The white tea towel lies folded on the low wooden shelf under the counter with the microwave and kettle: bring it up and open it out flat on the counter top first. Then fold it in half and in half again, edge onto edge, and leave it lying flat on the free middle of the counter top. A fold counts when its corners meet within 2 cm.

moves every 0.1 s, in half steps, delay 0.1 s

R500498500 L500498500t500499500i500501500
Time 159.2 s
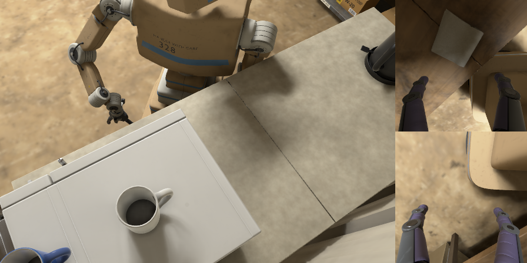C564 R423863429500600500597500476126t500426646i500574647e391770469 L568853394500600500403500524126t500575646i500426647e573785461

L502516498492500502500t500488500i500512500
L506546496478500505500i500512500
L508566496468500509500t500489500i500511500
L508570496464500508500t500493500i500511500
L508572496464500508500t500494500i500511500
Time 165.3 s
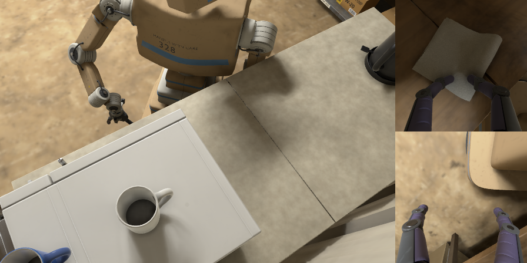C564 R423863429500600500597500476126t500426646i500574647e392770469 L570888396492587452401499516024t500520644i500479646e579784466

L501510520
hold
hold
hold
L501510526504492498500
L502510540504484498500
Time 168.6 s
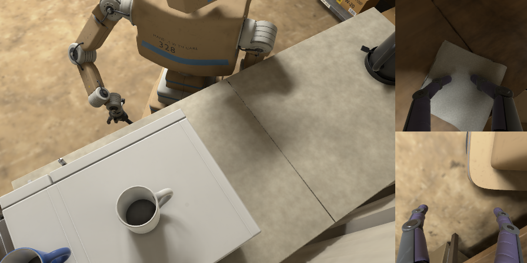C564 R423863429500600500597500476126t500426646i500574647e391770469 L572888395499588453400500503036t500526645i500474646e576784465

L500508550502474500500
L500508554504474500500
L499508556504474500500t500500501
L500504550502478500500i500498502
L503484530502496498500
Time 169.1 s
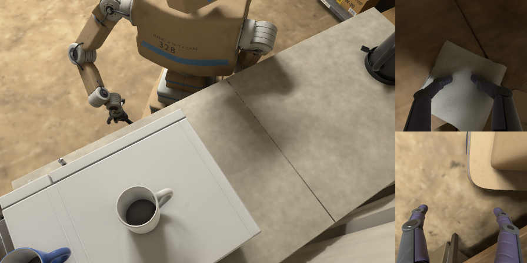C564 R423863429500600500597500476126t500426646i500574647e391770469 L572888404508588453402500482034t500527646i500476646e569782472

L504464506502516498500i500497501
L503466482500530500500i500499500
L501484474500534500500t500500499i500500499
L501496470500534500500
L501498468500534502500
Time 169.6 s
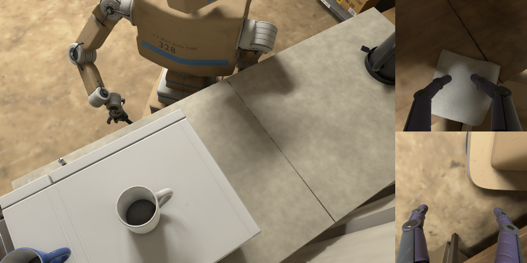C564 R423863429500600500597500476126t500426646i500574647e391770469 L573883405503588453400501496036t500527647i500474647e573780477

L501498468500534502500
L501498470500532500500
L501498484500520500500
L500498494
L500498500500502502500
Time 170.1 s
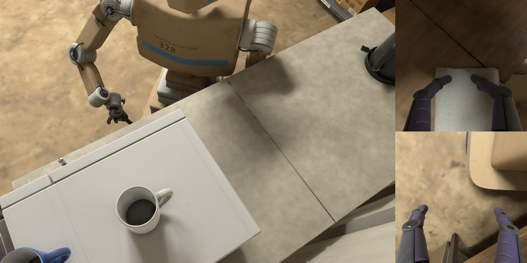C564 R423863429500600500597500476126t500426646i500574647e391770469 L572883398490588454402501522036t500527646i500474647e583782471

L500498500e510500496
L502498500500500500500
hold
L500500502
L500512500500504500500
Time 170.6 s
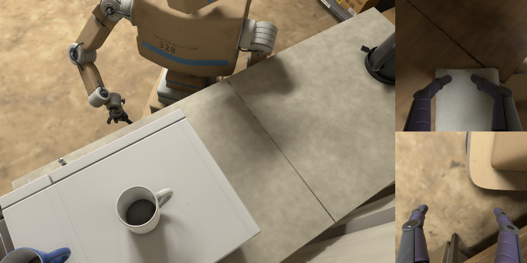C564 R423863429500600500597500476126t500426646i500574647e391770469 L572883397489588454403500524036t500527646i500474647e584782470

L500526498500508500500
L500526498
L498516500
L500512502
L500512502
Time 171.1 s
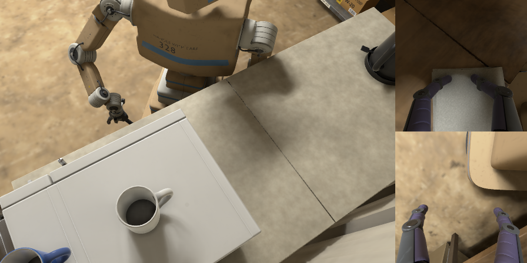C564 R423863429500600500597500476126t500426646i500574647e391770469 L572888397488588455404500527036t500527646i500474647e584783466

L500512502
hold
Lt500500501
Li500501501
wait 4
Lt500500502
Li500501502
hold
hold
Li500502501
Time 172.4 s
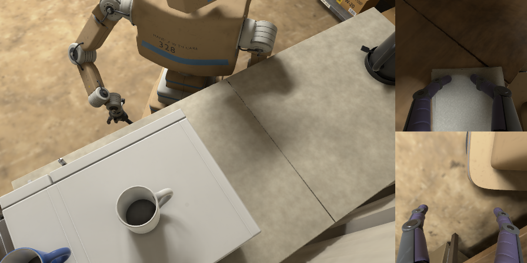C564 R423863429500600500597500476126t500426646i500574647e392770469 L572888397487588454404500527036t500526646i500473647e584784465

hold
Lt500501500
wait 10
Lt500499500
hold
Li500500501
hold
hold
hold
hold
Li500500501
Lt500499501
hold
Li500500501
Li500501500
hold
hold
hold
hold
Lt500500501
hold
hold
hold
Lt500501500
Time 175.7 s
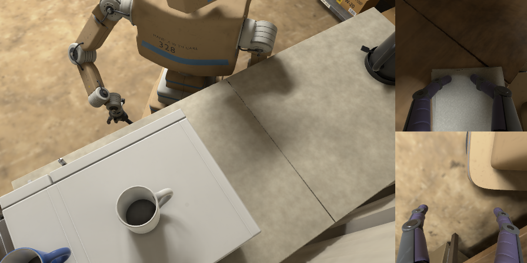C564 R423863429500600500597500476126t500426646i500574647e391770469 L572888397487588454404500527036t500527646i500474646e584784465

hold
hold
Li500501501
hold
hold
Lt500500501i500501502
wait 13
Li500500501
hold
Lt500499501
hold
L498510502
L496496506
L492480510
L489468512i500501500
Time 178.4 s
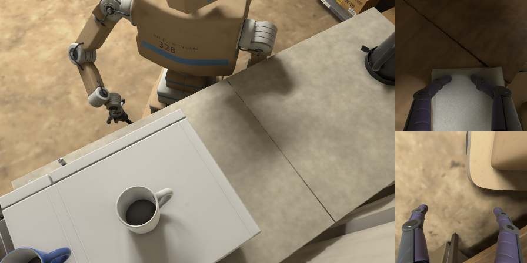C564 R423863429500600500597500476126t500426646i500574647e391770469 L572888397487588454404500527036t500526646i500473647e584783466

L491460512
L491458512t500501499i500500499
L492462510
L494476506
hold
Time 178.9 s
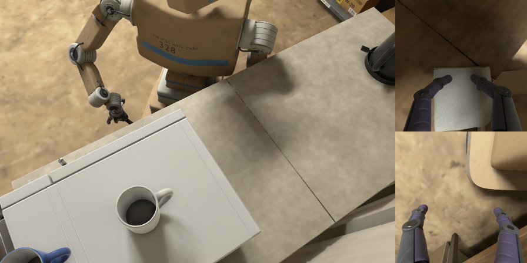C564 R423863429500600500597500476126t500426646i500574647e391770469 L569878400488588455404500527035t500526646i500474647e584780476

hold
hold
hold
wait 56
L506516496t500498500i500502500
L513534489t500497499i500505499
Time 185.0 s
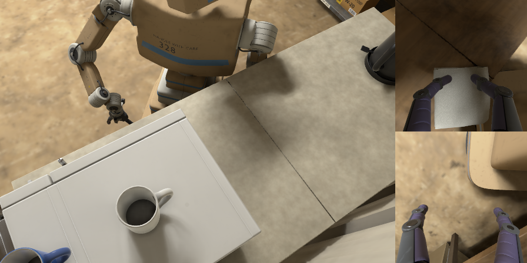C564 R423863429500600500597500476126t500426646i500574647e391770469 L569878400488588455404500527036t500527646i500474647e584780476

L515540485t500499500i500501500
L513538487
L508528492
L504518498
L502512502
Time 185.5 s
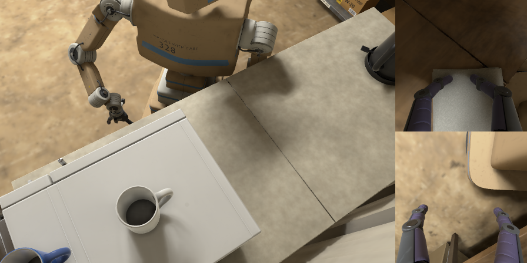C564 R423863429500600500597500476126t500426646i500574647e391770469 L572887397487588455404500527033t500526646i500476647e584783467

L502510500
L502510502t500499500
hold
Lt500498500i500503500
Lt500495499i500508498
Lt500490497i500514496
Lt500483494i500524491
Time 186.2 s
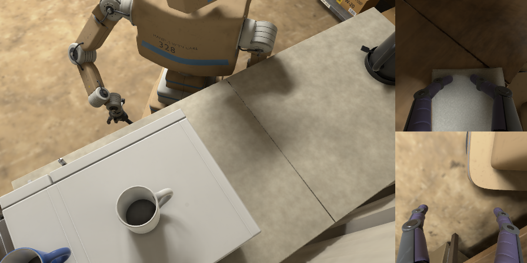C564 R423863429500600500597500476126t500426646i500574647e391770469 L572888397487588454404500527031t500525645i500477645e583784466

Lt500478491i500530486
Lt500480492i500524488
Lt500485495i500517492
hold
Lt500485494i500519491
L502500502t500484493i500520490
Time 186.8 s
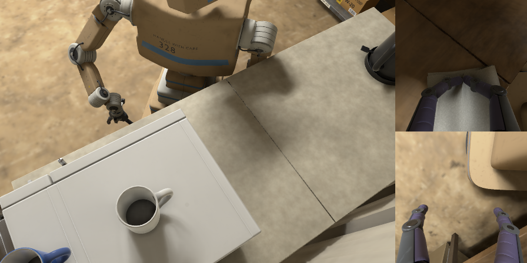C564 R423863429500600500597500476126t500426646i500574647e391770469 L572889397487588455404500527000t500511641i500495640e583784465

L498486506
L494472510t500483493i500520490
L492462510t500483492i500521489
L491458512i500522488
L489458512t500482491e508486534
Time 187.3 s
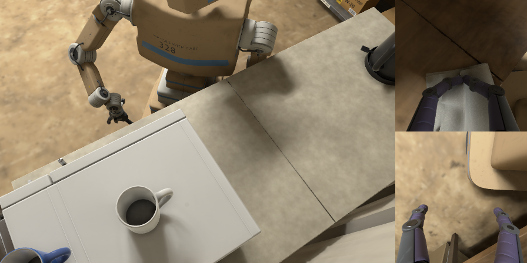C564 R423863429500600500597500476126t500426646i500574647e391770469 L571884398488588455404500527000t500511643i500495641e583782470

L492462510i500523487
L494476506t500481491
L498490502
L500498502t500481490
Lt500481490i500524486
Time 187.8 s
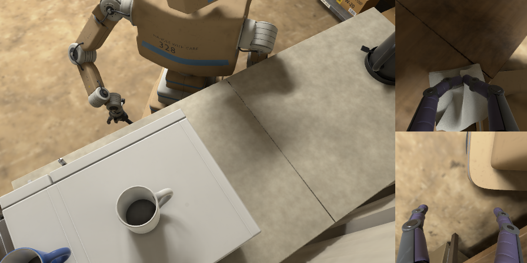C564 R423863429500600500597500476126t500426646i500574647e391770469 L569877400488588455404500527000t500510644i500495642e585780477

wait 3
L488476503498504502500t500480490
L476454505496510502500
L470446507494512502500
L470448507494512502500i500525485
L470446507496512502500t500480489
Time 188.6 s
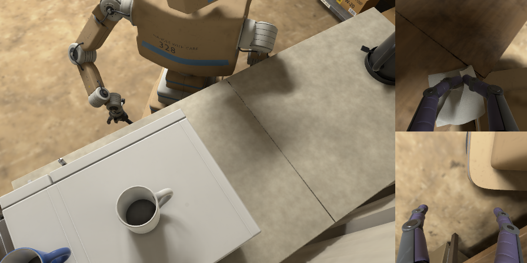C564 R423863429500600500597500476126t500426646i500574647e391770469 L565870401484587454405500532000t500510644i500495642e585777481

L470444507496512502500
L472446505494512502500
L470448505494512502500
L460450504496514504500
L450452504496518504500
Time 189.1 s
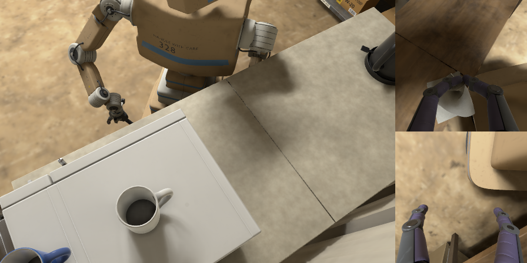C564 R423863429500600500597500476126t500426646i500574647e391770469 L557857403479585452409501542000t500510644i500495642e586773488

L442452503496520504500
L440450501496520504500
L444452501496520506500
L444452501498522508500
L442454501498522508500
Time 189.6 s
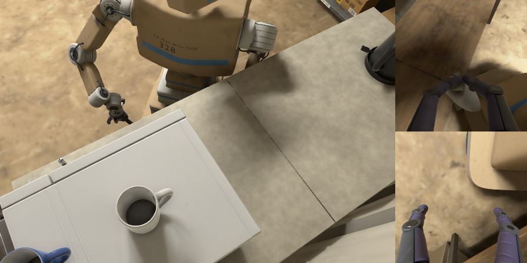C564 R423863429500600500597500476126t500426646i500574647e391770469 L541843403467582454418500557000t500510644i500495642e585772490

L448458502498520506500
L468472503498514504500
hold
hold
hold
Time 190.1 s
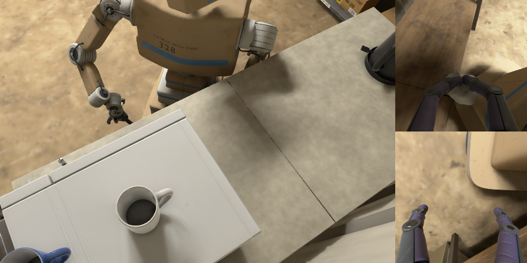C564 R423863429500600500597500476126t500426646i500574647e391770469 L531835404457580458427497568000t500510644i500495642e586774487

L500498502
hold
hold
L462488502500512506500
L422480504497524512500
